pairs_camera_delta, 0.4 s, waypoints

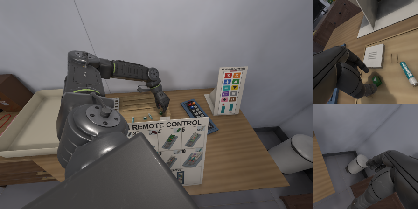R 458 91 211, 0 65 76, 80 -46 39, 81, tips 13 -10 103, 18 89 104, 3 89 105, -11 90 102, -24 88 86. L 24 29 702, 1 65 76, -67 -56 49, 15, tips 12 -20 104, 13 -59 105, 5 -37 62, -8 -33 55, -18 -33 50. Base. Head 53 49. Camera 599, 0 -65 -76

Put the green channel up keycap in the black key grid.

R: position x=+0 y=+0 z=+0 rotation rx=+0.0 ry=-0.1 rz=+0.0 | L: position x=+1 y=+14 z=+18 rotation rx=+0.2 ry=-0.3 rz=+0.4 grip=-1 thumb thumb_x=+0 thumb_y=+0 thumb_z=+0 index index_x=+0 index_y=+0 index_z=+0 middle middle_x=+0 middle_y=+0 middle_z=-1 little little_x=+0 little_y=+0 little_z=+0 | base forward=+0 left=+0 turn_left=+0.0
